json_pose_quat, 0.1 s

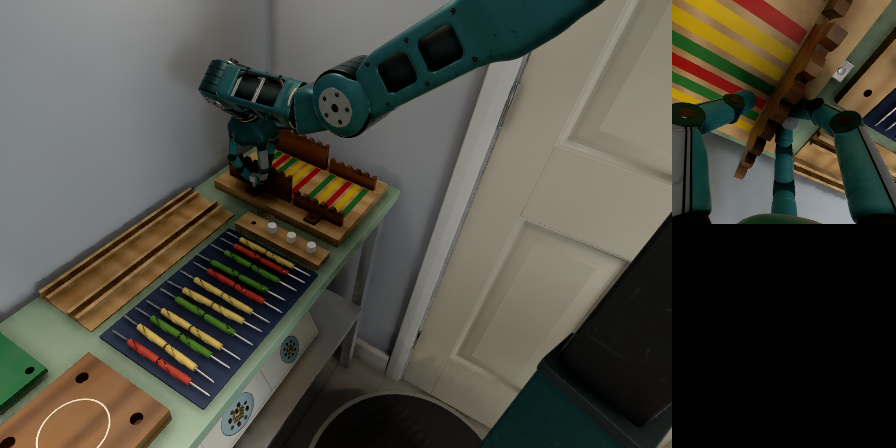R 581 67 68, 2 -4 -100, -38 92 -4, 32, tips 0 -39 153, 15 9 155, -15 8 155. Base. Camera -108 453 653, 54 -50 -67, -60 -79 10
{"arm": {"position": [0.581, 0.067, 0.068], "rotation": [0.005, -0.194, 0.981, -0.022], "gripper": 0.032, "thumb": [0.000, -0.039, 0.153], "index": [0.015, 0.009, 0.155], "middle": [-0.015, 0.008, 0.155]}, "base": [0.000, 0.000, 0.000]}

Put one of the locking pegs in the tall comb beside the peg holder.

{"arm": {"position": [0.579, 0.069, 0.067], "gripper": 0.017, "thumb": [0.000, -0.039, 0.152], "index": [0.003, 0.002, 0.149], "middle": [-0.003, 0.002, 0.150]}}
